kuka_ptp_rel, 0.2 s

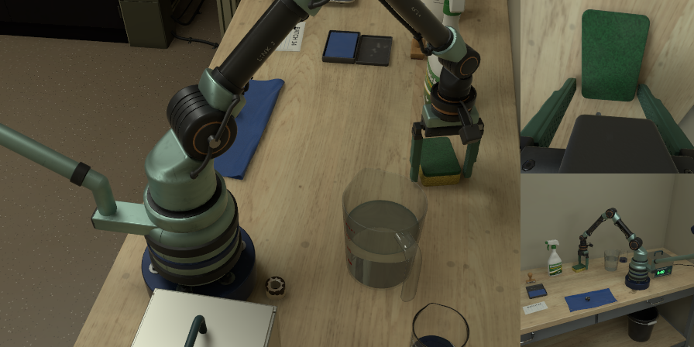R joints 53 42 97 40 -68, 269 -356 25, 0 0 -100, 26 -97 0, 80. Camera -598 -287 825, 70 21 -69, 22 -97 -7

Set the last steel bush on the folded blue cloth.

PTP_REL {A1 0.06, A2 0.59, A3 -0.16, A4 -0.43, A5 -0.06}
